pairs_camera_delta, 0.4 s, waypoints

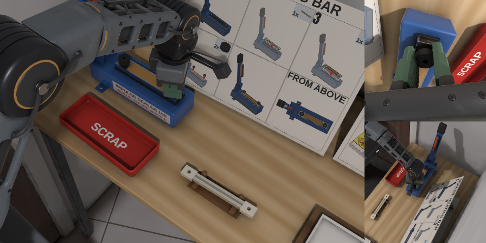R -17 -74 938, -2 57 82, -19 80 -57, 23. Camera 815, 2 -58 -81

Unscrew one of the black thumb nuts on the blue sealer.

position x=+0 y=+0 z=-1 rotation rx=+0.7 ry=-30.4 rz=-43.1 grip=-4
